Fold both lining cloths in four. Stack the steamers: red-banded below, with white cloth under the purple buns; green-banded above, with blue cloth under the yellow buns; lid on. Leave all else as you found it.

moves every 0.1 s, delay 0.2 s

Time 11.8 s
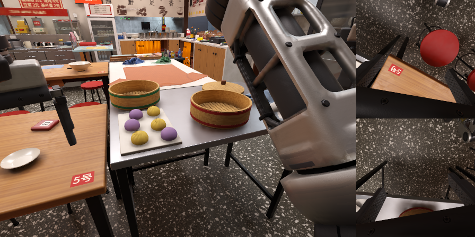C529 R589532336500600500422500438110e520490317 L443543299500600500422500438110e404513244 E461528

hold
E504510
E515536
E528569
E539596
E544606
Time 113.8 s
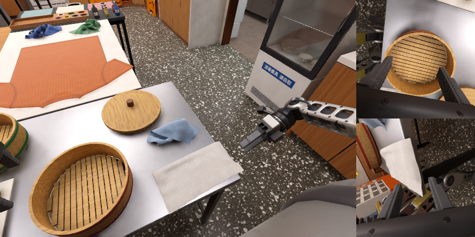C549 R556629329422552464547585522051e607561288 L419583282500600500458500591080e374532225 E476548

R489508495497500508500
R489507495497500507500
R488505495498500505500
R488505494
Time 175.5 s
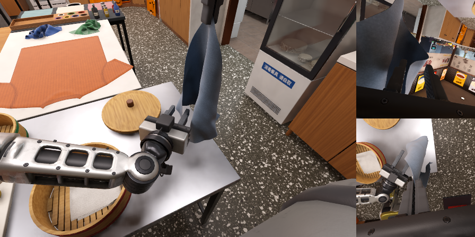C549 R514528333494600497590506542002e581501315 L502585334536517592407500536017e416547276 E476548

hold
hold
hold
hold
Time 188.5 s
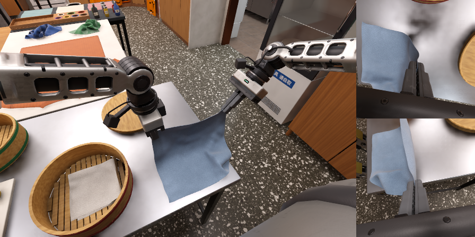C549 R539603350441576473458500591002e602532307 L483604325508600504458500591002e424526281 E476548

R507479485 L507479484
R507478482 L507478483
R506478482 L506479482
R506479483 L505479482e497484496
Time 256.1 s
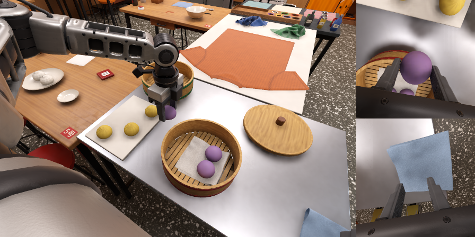C549 R594614259487599510580517442040e620535188 L493603345500600500555500584052e424530330 E532548

L531511468500498500500
L528514470
L522516477
L516517484499499500500
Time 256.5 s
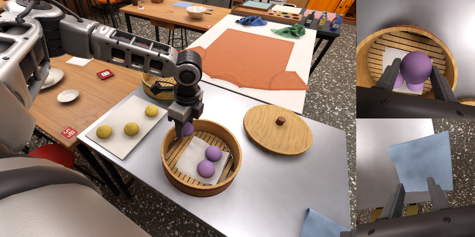C549 R594614259487599510580517442040e620535188 L507607331500600500553500585052e436532334 E532548

L510520490
L506523494
L504524497
L503523499e507508500
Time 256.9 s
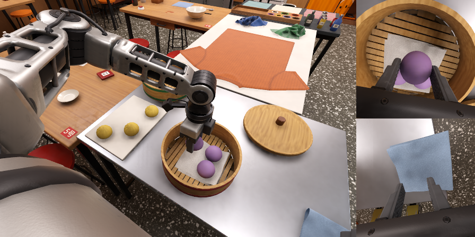C549 R594614259487599511580517442040e620535188 L513615325500600499552501586052e445536335 E532548

L501520499
L500516500
L500513500
L500511500
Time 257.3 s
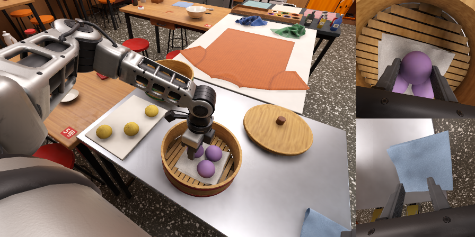C549 R594614259487599511580517442040e620535188 L514624324500600499552501586052e448540335 E532548

L500508500
L500505500
hold
hold
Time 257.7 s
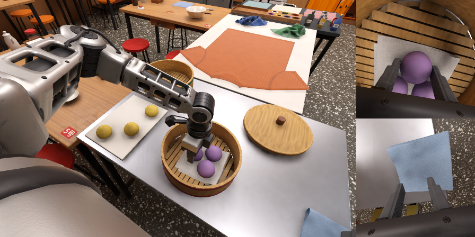C549 R594614259487599511580517442040e620535188 L514629324500600499552501586052e449543335 E532548

L500501500501500500518
hold
L500500500500500500500
hold
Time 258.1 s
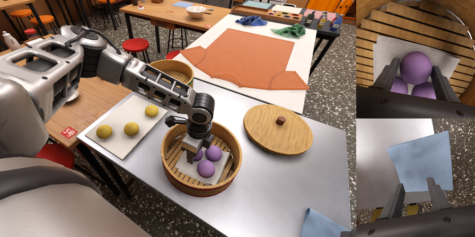C549 R594614259487599511580517442040e620535188 L514629324500600500552500586070e450543335 E532548

hold
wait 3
L500495500
L500489500
L500483500
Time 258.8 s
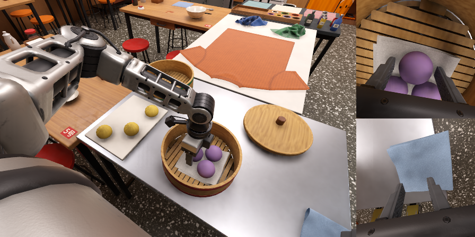C549 R594614259486599511580517442040e620535188 L514629324500600500552500586070e450543335 E532548

L500480499
L499476500
L499474501500500500497
L498474504500502500509
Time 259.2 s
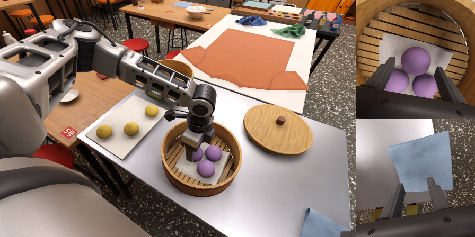C549 R594614259486599511580517442040e620535188 L514621324500600500552500586070e448540335 E532548

L495475508500504500500
L492475514500505500497e488485499
L488477518499504500500e484485498
L489482517499503500500e486489498
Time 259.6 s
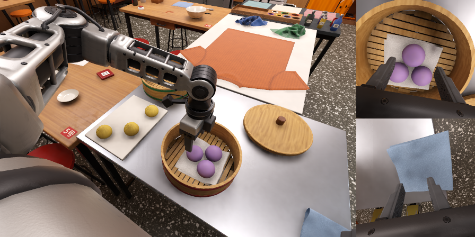C549 R594614259486599511580517442040e620535188 L512610326500600500555500583069e444535336 E532548

L491488514500503500500
L495493508
hold
L500500500500500501503
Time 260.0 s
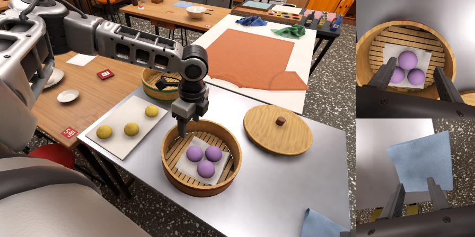C549 R594615259486599510580517442040e620535188 L508603333501600500559500581066e438531335 E532548

L500501500
L500501500500500500497
hold
hold
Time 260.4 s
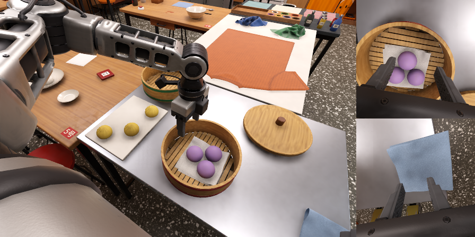C549 R594615259486599511580517442040e620535188 L508603333500600500559500581069e438530335 E532548

hold
L496499507500498500500
L491497515500497500492
L487496524500495500500
L484496529500494500493
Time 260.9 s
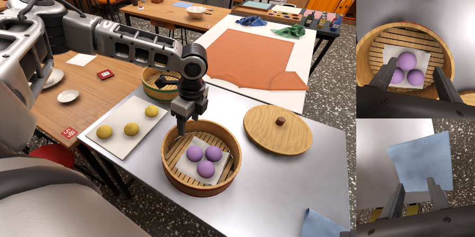C549 R594615259486599511580517442040e620535188 L507603334500600500558500581064e437530335 E532548

L482497533500493500500
L481497535500493500494
L482498535500493500500
L483498534501493500496e495497499
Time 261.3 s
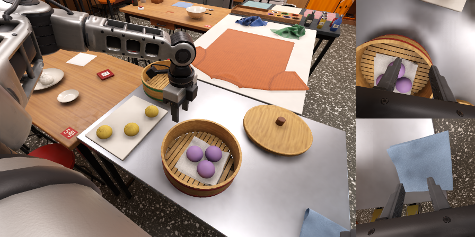C549 R594615259486599511580517442040e620535188 L501601346500600499551500586049e432530333 E532548

L485499534501493500500
L486500535500493500500
L486502536500494500500
L486503537501494500500
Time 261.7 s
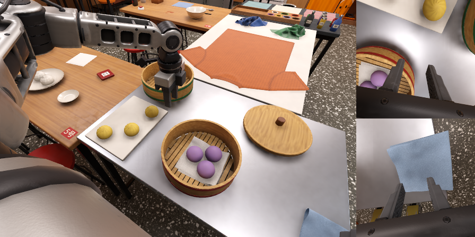C549 R594615259487599511580517442040e620535189 L494601362500600500542500591039e429530332 E532548

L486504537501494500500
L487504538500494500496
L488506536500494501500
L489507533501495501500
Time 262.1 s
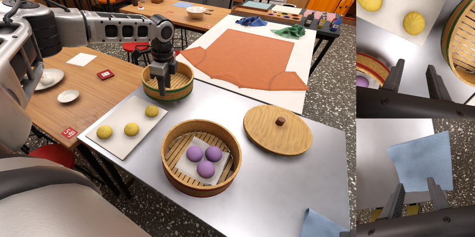C549 R594615259487599511580517442040e620535189 L487602378501600500533500594039e433532333 E532548

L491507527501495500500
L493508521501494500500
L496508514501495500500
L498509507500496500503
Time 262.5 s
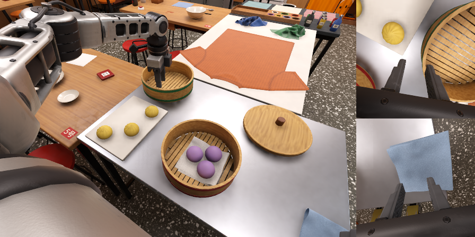C549 R594615259487599511580517442040e620535189 L483605392500600499525501597035e441535335 E532548

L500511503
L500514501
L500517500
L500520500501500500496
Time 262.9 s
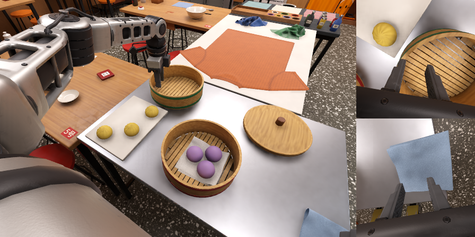C549 R594615259487599511580517442040e620535189 L482609396500600499519501598035e446538335 E532548

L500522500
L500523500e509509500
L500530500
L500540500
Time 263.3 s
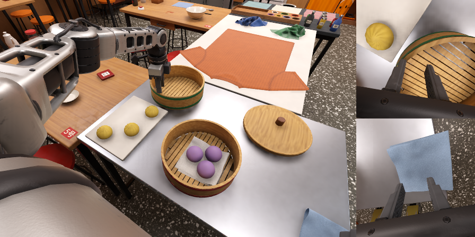C549 R594615259487599511580517442040e620535189 L482616396500600500519500598034e448542335 E532548

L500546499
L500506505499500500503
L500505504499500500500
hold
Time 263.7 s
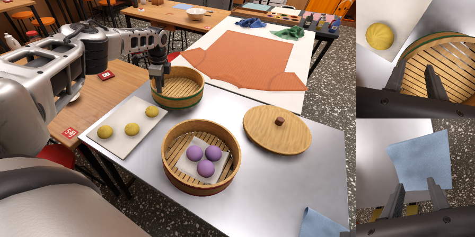C548 R594615260487598511580517442040e620535190 L482616398500600499519501598035e452542337 E532548

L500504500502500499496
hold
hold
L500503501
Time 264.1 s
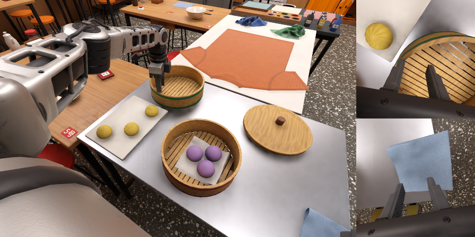C549 R594614259487599511580517442040e620535189 L482615397500600497519503598036e453542336 E532548

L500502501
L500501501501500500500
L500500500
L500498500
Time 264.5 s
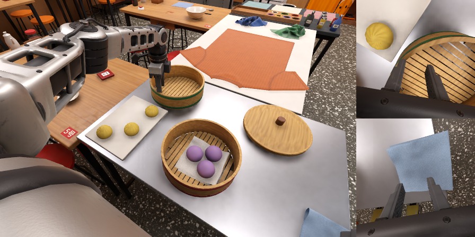C549 R594614259487599511580517442040e620535189 L482615397500600497519503598035e452541335 E532548

L500494500501500500500
L500490500502500500500
L501487500502500500500
L502490498502500500500
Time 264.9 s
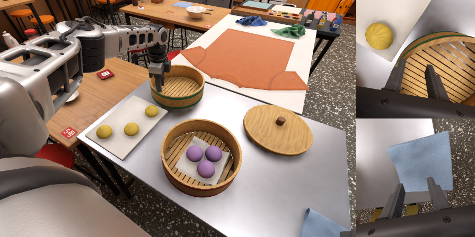C549 R594614259486599510580517442040e620535188 L482614396500600498519502598035e450540335 E532548

L504495495
L507499491
L512500487
L515501483
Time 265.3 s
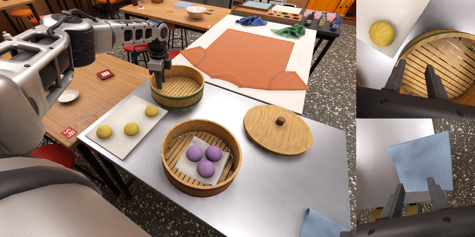C549 R594614259486599511580517442040e620535188 L483610395500600501519499598035e446537335 E532548

L517501481e495494499
L516501481
L514501484
L509501489
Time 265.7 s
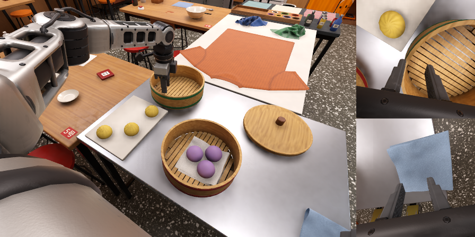C549 R594615259486599511580517442040e620535188 L489611388500600501519499598035e443536335 E532548

L504500496
hold
hold
hold
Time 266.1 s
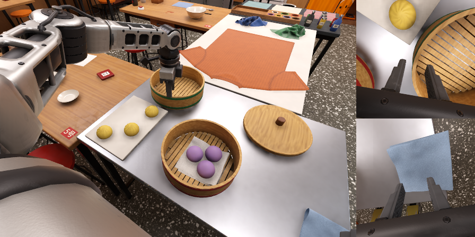C549 R594615259486599511580517442040e620535188 L493611384500600501519499598035e443536335 E532548

L500502500
L500504500
L500505500
L500506500
L501506500
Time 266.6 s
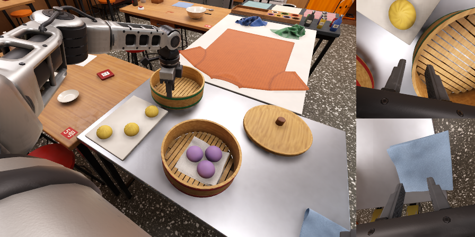C549 R594615259486599511580517442040e620535188 L493612384500600501519499598035e443536335 E532548

L501506500
L500506500
L500506500
L500505500
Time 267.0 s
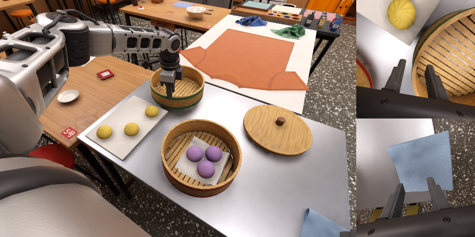C549 R594615259486599511580517442040e620535188 L493614384500600501519499598035e444537335 E532548

L500505500
L500506500
L500506500
L500506500
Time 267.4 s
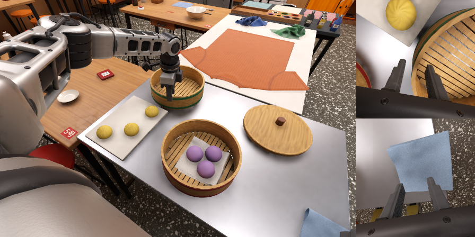C549 R594615259486599511580517442040e620535188 L493616384500600501519499598035e444539335 E532548

L500506500
L500506500
L500505500
L500505500
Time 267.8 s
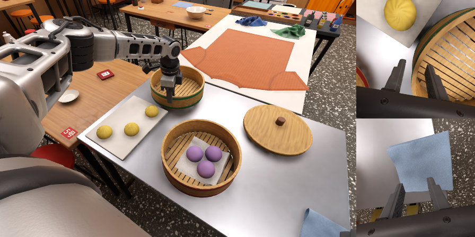C549 R594615259487599511580517442040e620535188 L493619384500600501519499598035e445540335 E532548

L500506500
L500506500
L500506500
L500506500
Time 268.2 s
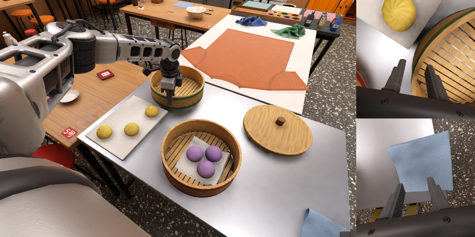C549 R594615259487599511580517442040e620535188 L493622384500600501519499598035e446541335 E532548

L500506500
L500505500
L500505500
L500506500
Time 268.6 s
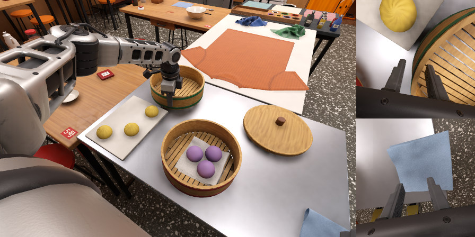C549 R594615259487599511580517442040e620535188 L493624384500600501519499598035e447543335 E532548

L500506500
L500506500
L500505500
L500505500
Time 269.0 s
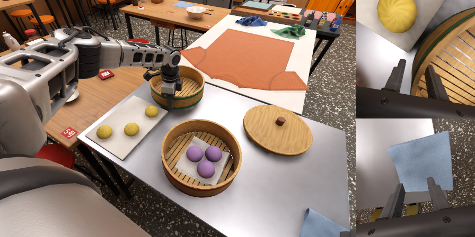C549 R594615259486599511580517442040e620535188 L493627384500600501519499598035e447544335 E532548

hold
hold
hold
L500500500500500500465
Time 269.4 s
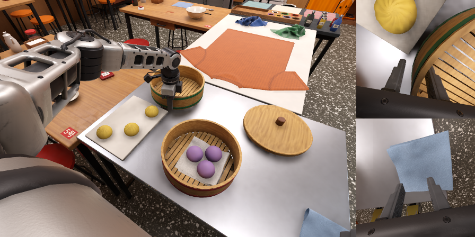C549 R594615259486599511580517442040e620535188 L493629384500600501520499598035e448545334 E532548

hold
hold
hold
hold
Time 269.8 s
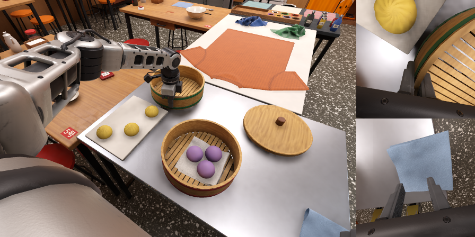C549 R594615259486599511580517442040e620535188 L493629384500600501519499598007e448545334 E532548

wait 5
L500498501
L500494501
L500489501
L501486501e495488501
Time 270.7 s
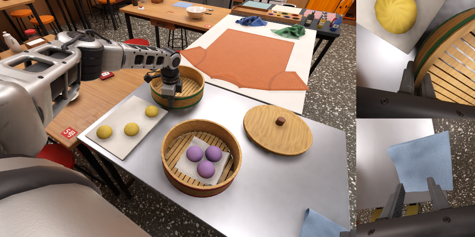C549 R594615259486599510580517442040e620535188 L493628384500600500520500598007e448545334 E532548

L500483501502500499500
L500482501
L500483501
L501484501
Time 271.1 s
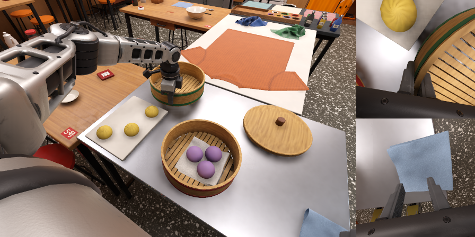C549 R594615259486599511580517442040e620535188 L493623384500600500520500598007e447542335 E532548

L501483500
L500483500
L499484501
L500486501
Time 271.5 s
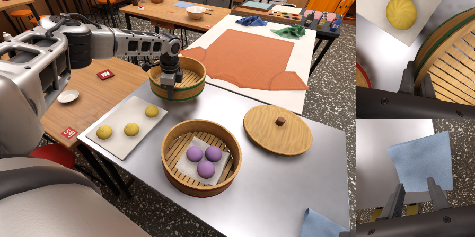C549 R594615259486599510580517442040e620535188 L493616383500600500519500598007e444539335 E532548

L501489500
L500491500502500500500
L500495501
L500498501
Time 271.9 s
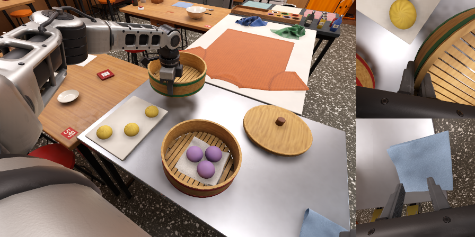C549 R594615259486599510580517442040e620535188 L493611383500600500520500598007e443536335 E532548

hold
hold
L500495497501501500500
L500490492501503500500
L501485488501506500500
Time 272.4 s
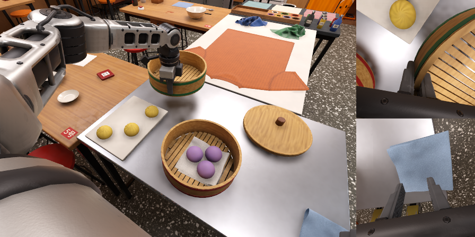C549 R594615259486599510580517442040e620535188 L493610384500600501520499598007e442536335 E532548

L501483486501507499500
L500485484501508499500
L499490482501510500500
L499494481501511500500e488492498
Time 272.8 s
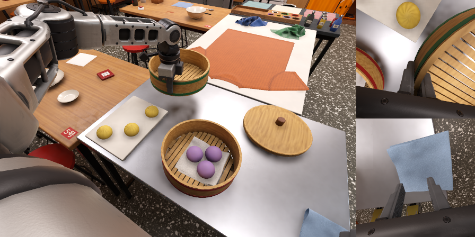C549 R594615259486599511580517442040e620535188 L493605379500600501527499596007e438533335 E532548

L498496481501512500500
L498496481501512500500
L498497481501512500500
L498498481501512499500
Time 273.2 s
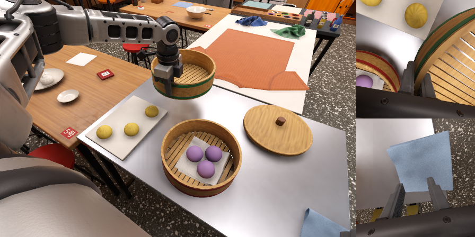C549 R594615259486599510580517442040e620535188 L492601371500600501542499591007e432530333 E532548

L498498480501512499500
L498497480501511500500
L498497481500511500500
L497498482500512500500
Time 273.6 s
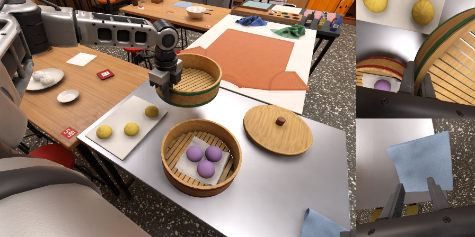C549 R594615259486599511580517442040e620535188 L491601362501600502558498581007e427529331 E532548

L498499482501512499500
L498499483501512499500
L498499484500512499500
L498499485500512499500
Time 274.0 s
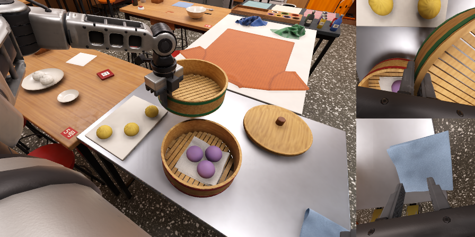C549 R594615259486599510580517442040e620535188 L490600354500600501572499570007e424529330 E532548

L498499485501512499500
L499499485501512499500
L499499486500511499500
L498499487500511499500
